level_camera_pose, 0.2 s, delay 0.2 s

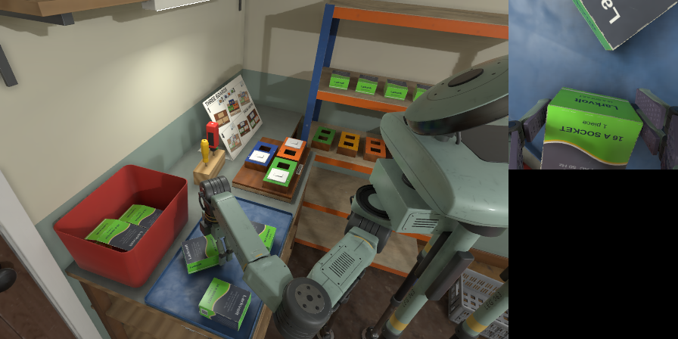R -75 758 576, 0 100 0, 58 0 -82, 97. Base. Camera 788, 4 60 80, 100 -6 0
R481690394500600500558500418097 B500500500

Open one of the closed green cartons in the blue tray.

R481689394500600500558500418076
